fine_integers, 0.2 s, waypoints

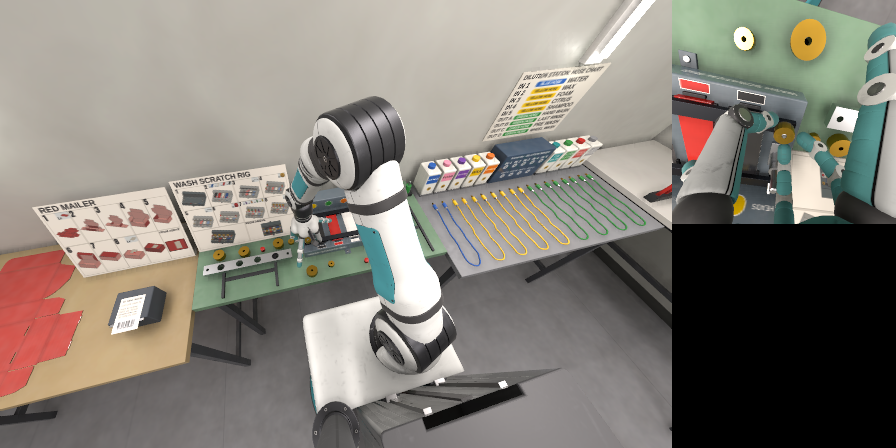R 492 161 78, 0 0 -100, 67 74 0, 33, tips 0 -24 146, 112 -37 129, 14 20 147, -14 20 146, -113 -36 129. Base. Head -14 54. Camera 13 170 837, 56 -15 -81, -25 -97 0
49189,16139,7814,11338,29294,-19,3316,0,-2439,14649,11246,-3663,12898,1445,1977,14661,-1431,2034,14629,-11286,-3641,12925,0,0,0,-2502,9500

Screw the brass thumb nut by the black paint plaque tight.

49197,16137,7811,11346,29292,-19,2405,0,-1965,14650,11203,-3687,12938,1149,1589,14656,-1238,1640,14629,-11249,-3645,12950,23,0,0,-2498,9500
